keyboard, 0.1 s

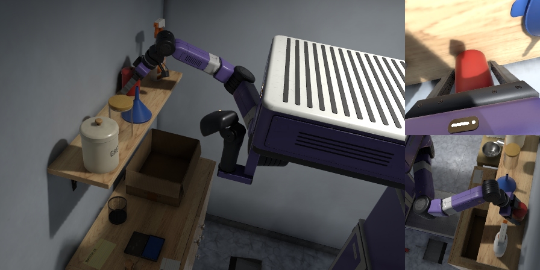R -218 709 1246, -54 83 12, -23 0 -97, 90. Camera 2066, 8 59 80, 99 -13 0

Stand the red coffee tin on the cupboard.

> x40
